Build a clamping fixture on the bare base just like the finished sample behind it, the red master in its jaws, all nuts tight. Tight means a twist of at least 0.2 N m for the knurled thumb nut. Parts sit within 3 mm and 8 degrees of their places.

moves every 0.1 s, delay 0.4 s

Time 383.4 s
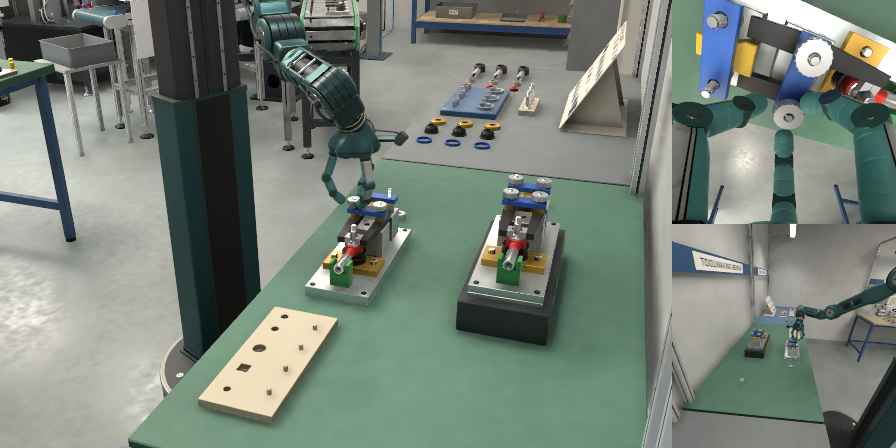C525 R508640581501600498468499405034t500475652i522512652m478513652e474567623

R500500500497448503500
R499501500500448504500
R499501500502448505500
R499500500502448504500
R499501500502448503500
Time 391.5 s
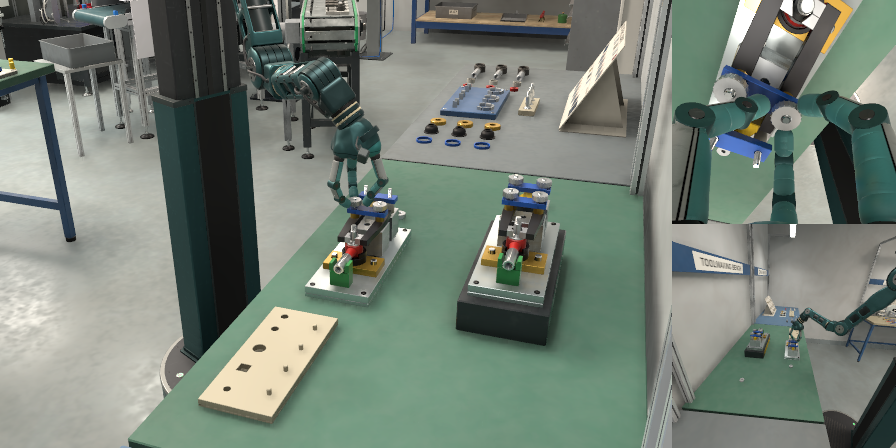C525 R509640580499600499402500518030t500477652i520512652m479512652e463589643

R499500503501448500500t500499500
R499499502501448500500
R499499500500449500500
R500499499498448500500
R500499499496448499500
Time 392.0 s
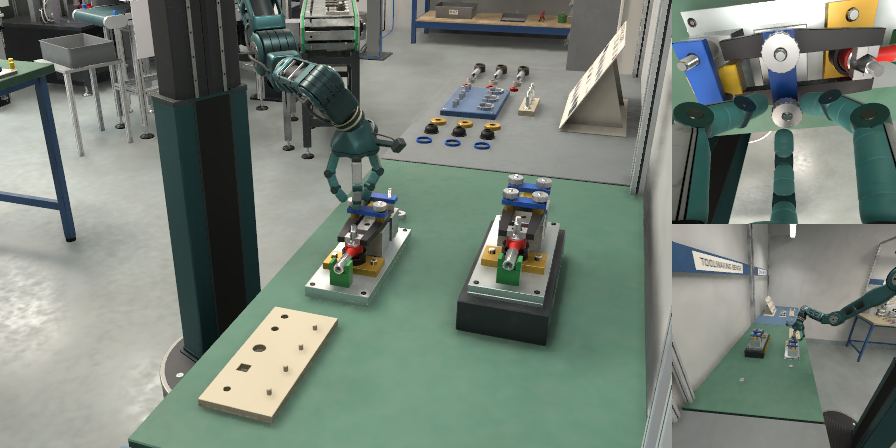C525 R508640581500600499430499428033t500475652i522513652m479512652e469576629

R499498500496448500500
R499499500496448501500
R500499500497449502500
R500500500499449503500
R499501500501448504500
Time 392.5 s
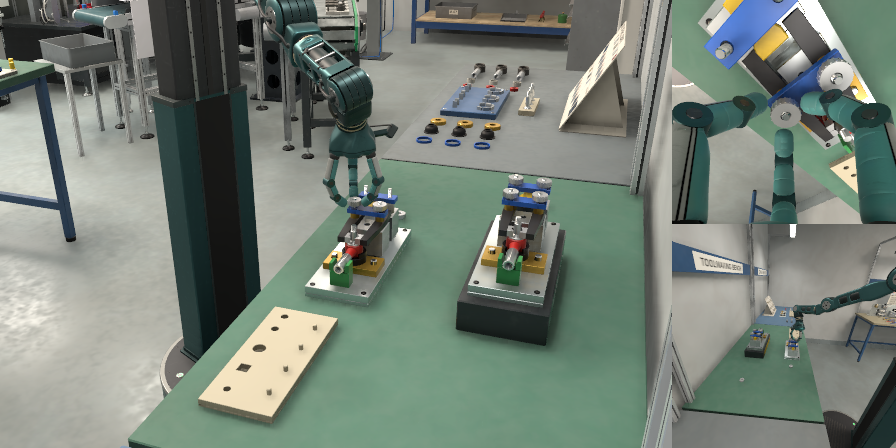C525 R508640581503600495521495402034t500475652i522513652m479512652e480558620

R499501500502448504500
R498501501502448504500
R499500500501449503500
R500501499500448501500
R501501499499448500500
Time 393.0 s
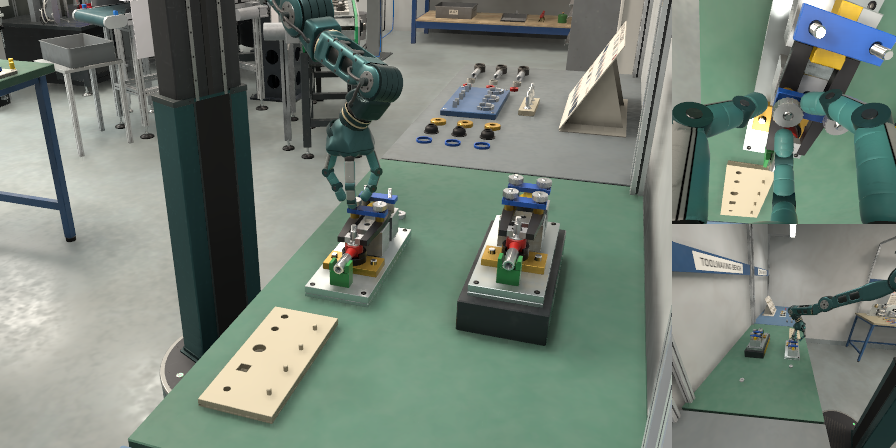C525 R507640580502600498593497463034t500475652i522513652m479512652e486561626

R501501499499448500500
R501500498499449501500
R502500498500449501500
R502500499500448500500
R501500499500448500500
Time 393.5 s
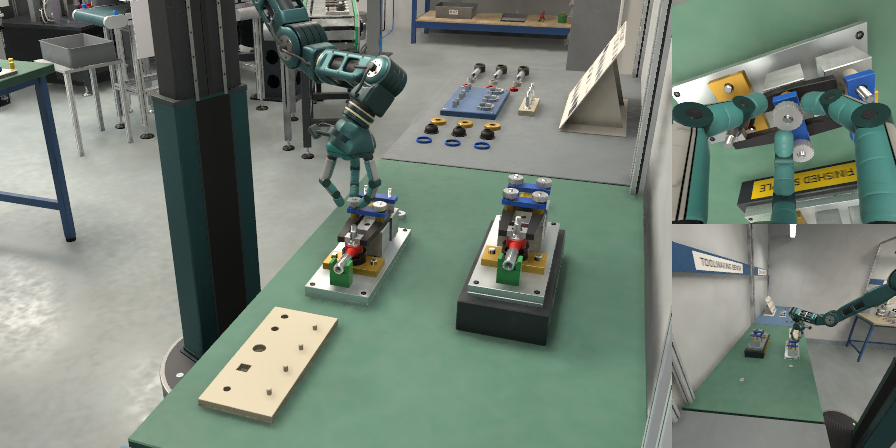C525 R507640580501600500583499556034t500475652i522513652m479512652e480580641

R500501500500448500500
R500502502500448499500
R500503502499462499500
R499503502499483499500
hold
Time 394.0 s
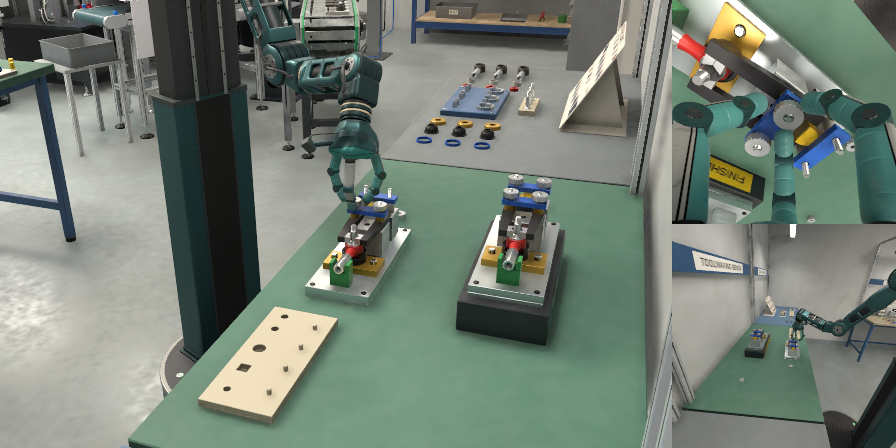C525 R508640579499600500500500600034t500475652i522513652m479512652e470590649

hold
hold
hold
hold
Rt500502500i498499500m502499500
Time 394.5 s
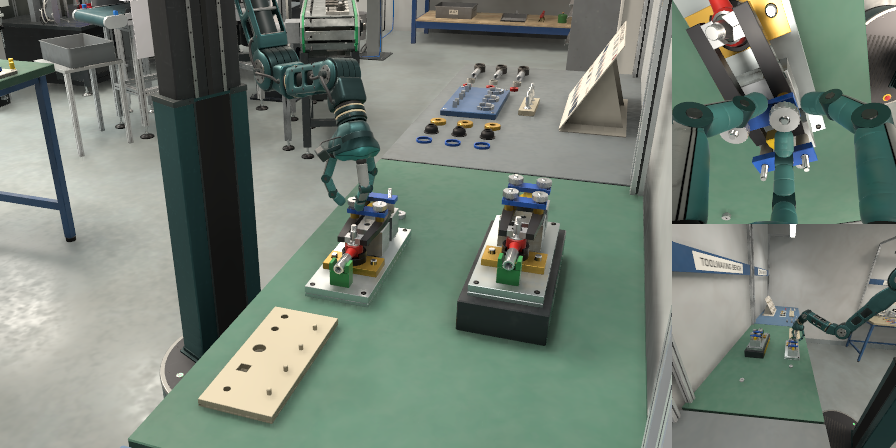C525 R508641580500600499466501594034t500475652i522513652m479512652e466593651

R500500501t500504500i496498500m504498500
hold
Rt500504500i496498500m504498500
Rt500499500i499500500m501500500
Rt500503498i495497497m506497497
Rt500508496i489494494m512493494
Rt500506498i493496496m508495496
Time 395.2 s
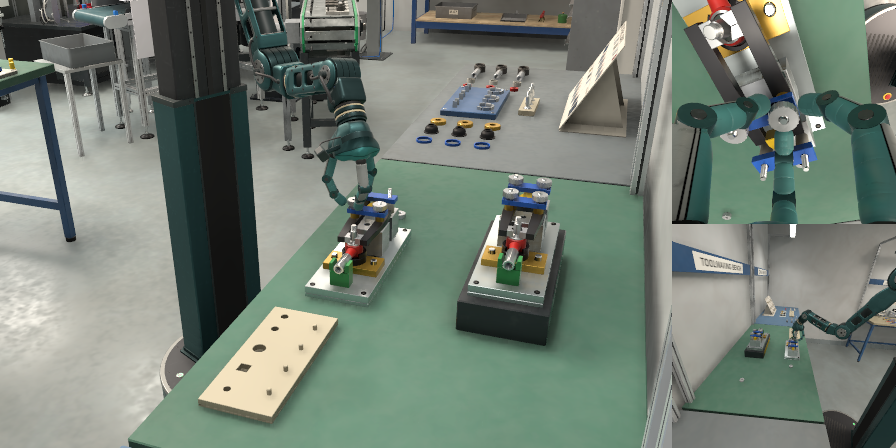C525 R508641580500600500466501594027t500478652i519511652m481511652e466593652

R500499499500505500500t500506498i492495496m510494495
R500498497500524500500t500507497i490494495m512493494
R500497496500542500500t500508497i489494495
R500497497500551500500t500508496i488493494m514492492
R499497497500553500500t500509496i486492493m516491491
R498498498500552500500t500511495i484491491m518490490
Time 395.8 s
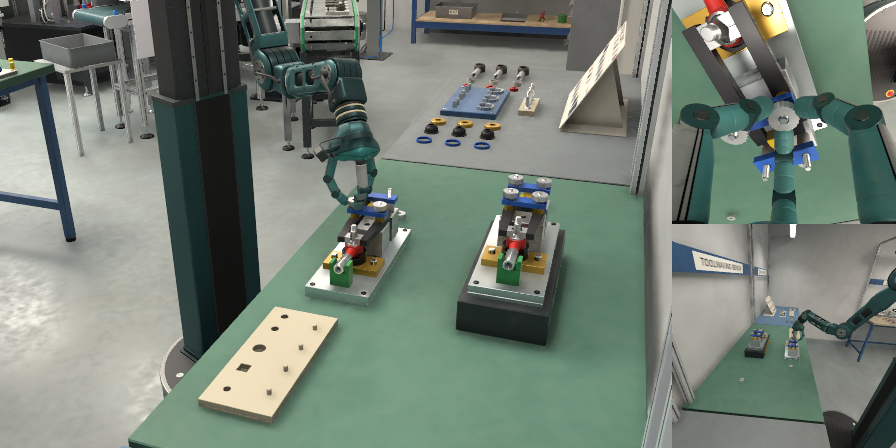C525 R508641580500600500481500598022t500481651i516509651m483510652e467592651

R497497499499552501500t500511495i483490490m519490489
R496497500500553501500
R496497501500553501500
R496497502500553501500i483491490
R496497502501553500500i483491490m519490489
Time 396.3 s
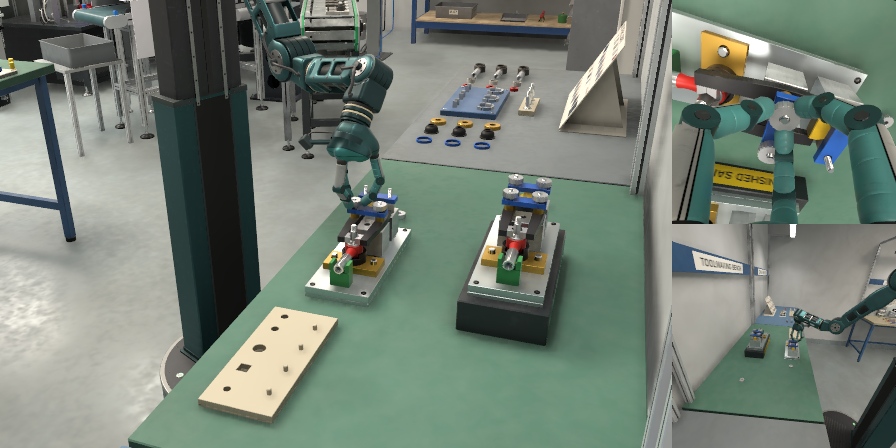C525 R508641580501600500569499572021t500482651i516509651m483510651e477584644

R496497502500553499500
R497498501499553498500
R498498501498552496500
R498497502498553495500i482491490m519490489
R499497501500553496500i482491490m519491489
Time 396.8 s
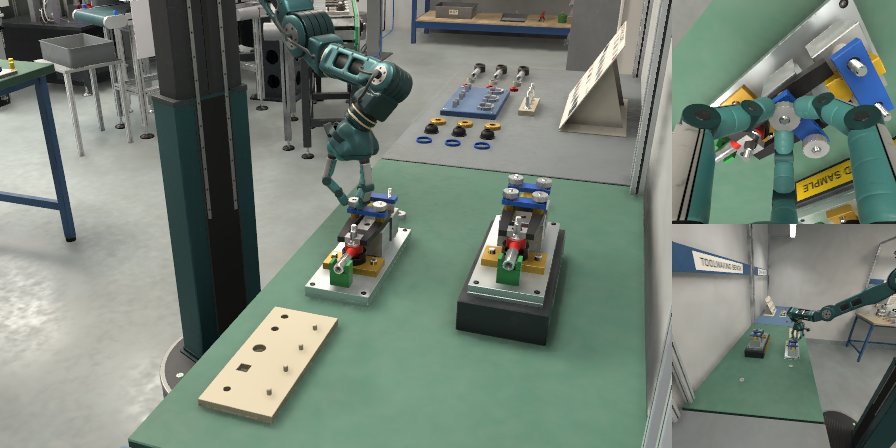C525 R508641581501600497596498473020t500482651i516509651m483510651e486566630

R499498501503552497500i482491490m519491489
R499498502504552498500i482491490m519491490e485499491
R500498502505553499500i481491490m519491490
R500498503505553499500i481491489m519491490
R500497504504553499500i481491489m518491490
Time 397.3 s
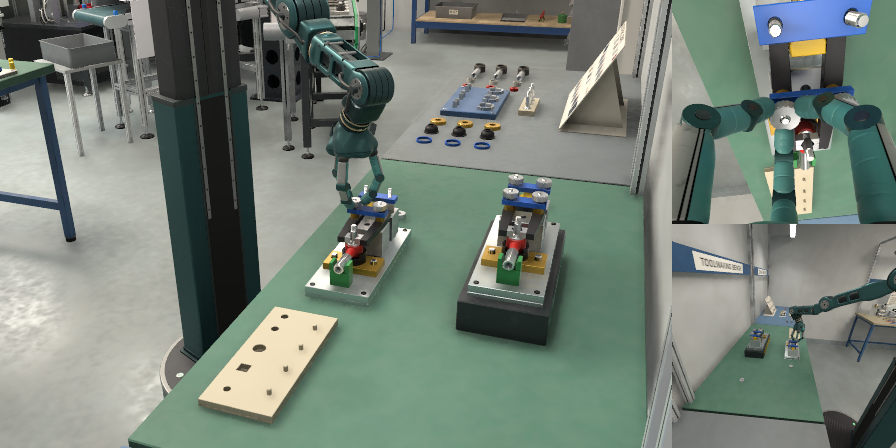C525 R508641581503600493541493409020t500482651i517510651m484509651e482556621

R500497504503552499500i481491489m518491490
R501498503502552499500i481491489m518492490
R501498502501553498500i481491489m518492490
R501498501500552498500i481491489m518492490
R502498500499552499500i481491489m518492490
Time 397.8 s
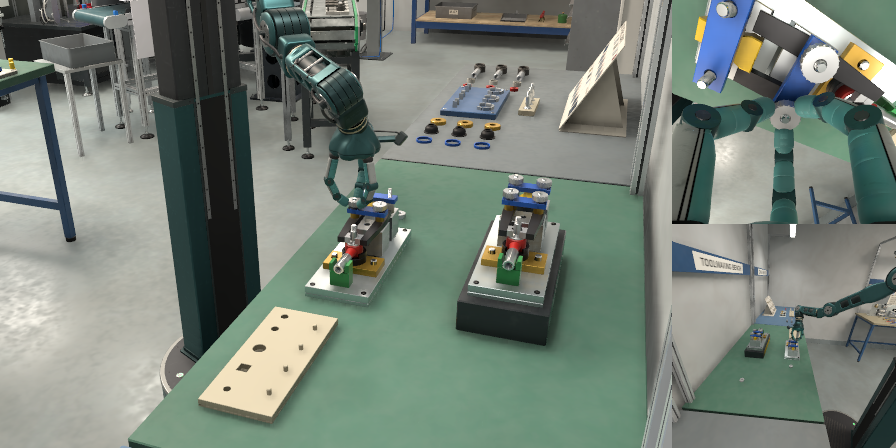C525 R508641581499600499447498415021t500482651i517510651m484509651e471571626

R502498499499553499500i481491489m518492490
R502498498499553499500i481492490m519492490
R502498498499553499500i481492490m519492490
R500499499499552499500i481492490m519492490
R499500500499547499500i481492490m519492490
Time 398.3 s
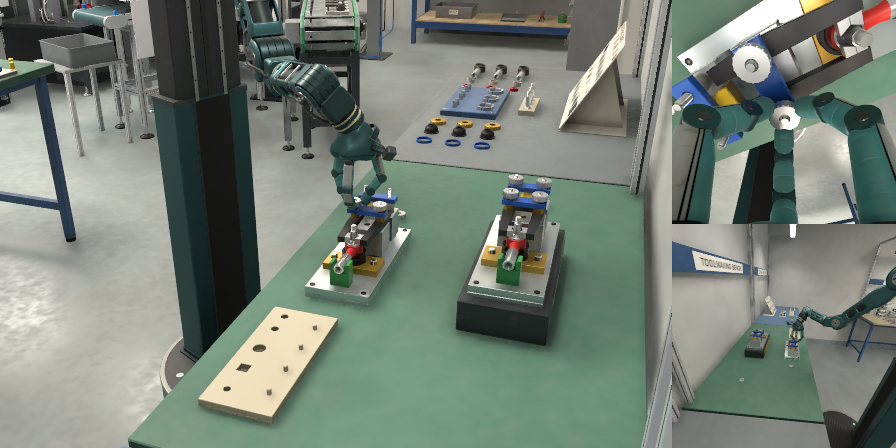C525 R508641580499600500400499496020t500482651i516509651m484509651e464586640

R499500501499528499500i481492490m519492490
Ri481492490m519493490
R500500500499501500500t500509496i484494492m516494492
Rt500506497i487496494m513496494
Ri487496494m513496494
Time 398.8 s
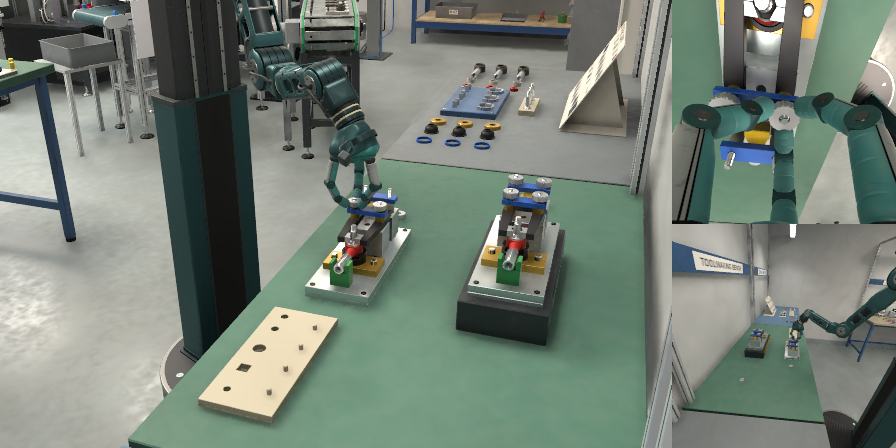C525 R508641580501600500430500572020t500482651i516509651m484509651e463592650

Rt500505497i490496495m510497495
Rt500502499i497499499m503499499
Rt500499500i501500500m499500500
hold
Rt500498500i501501500m499501500
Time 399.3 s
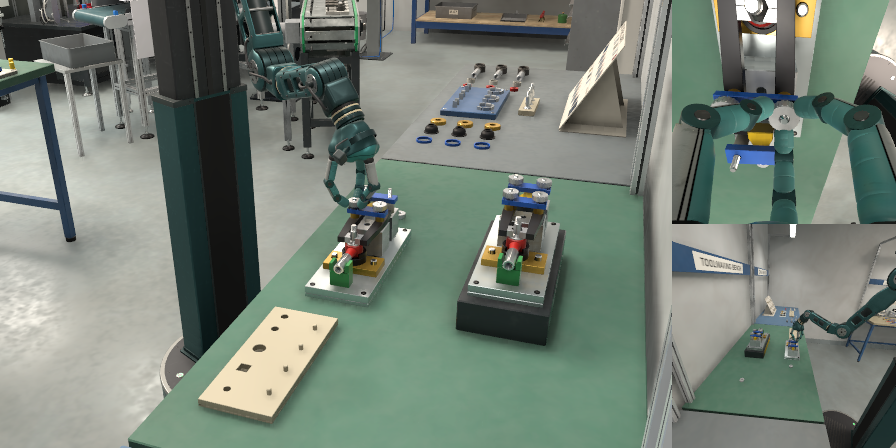C525 R508641580501600499431501572021t500481651i516509651m483510651e463592650

Rt500498500i502501500m498501500
Rt500498500
hold
R500500500500495500500t500498500i502501500m498501500
R501498500501476501500t500498501
R503496499501458501500t500497501i502501500
R503496499500450500500i502501501m499501501
R500498500500448499500
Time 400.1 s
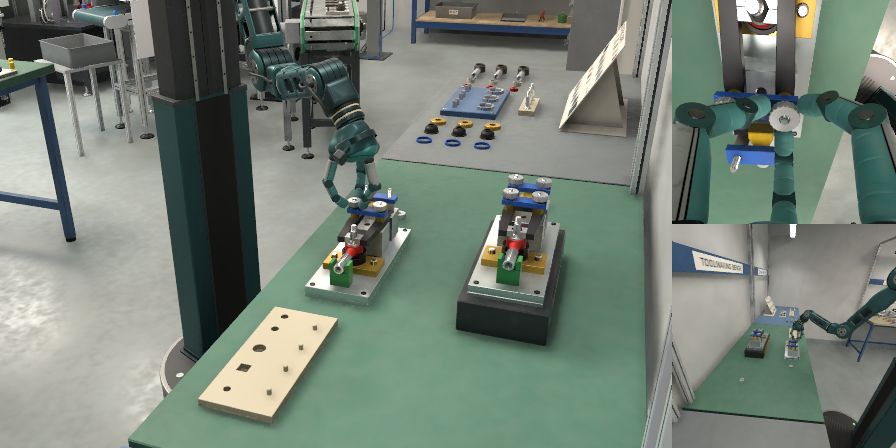C525 R508641580501600499429501570029t500477651i520511652m480512652e463592650

R499500501500447499500
R499500502500448500500
R499499503500448500500
R499499503500448500500
R499500502501448500500
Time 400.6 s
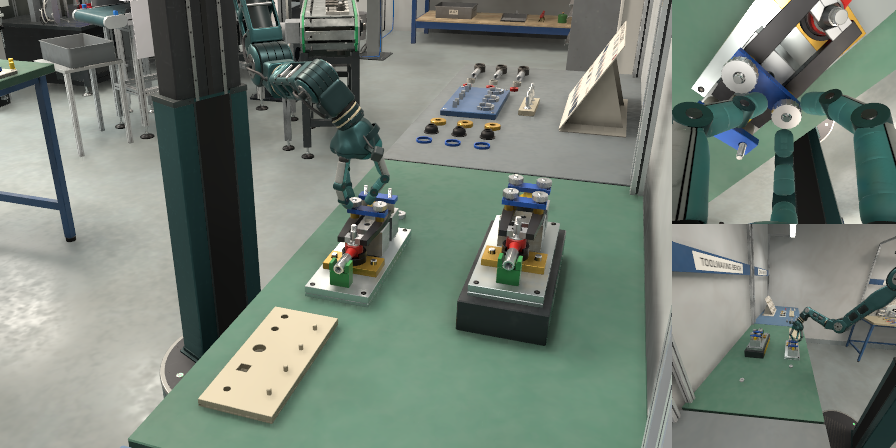C525 R509640580500600499401500488034t500475652i522513652m478513653e464586639

R499500501500448500500
R499499500499448500500
R500499499497448500500
R500498499496448500500
R499498500495448500500
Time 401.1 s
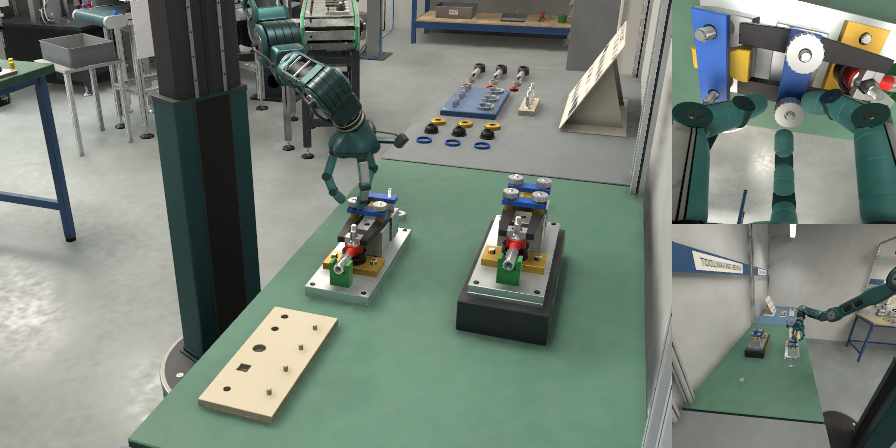C525 R508640582501600499454499411035t500475652i523513653m478513653e472570625

R499499500496448501500
R499501501498449503500
R500500500500449504500
R499501500502448505500
R499501500502448504500
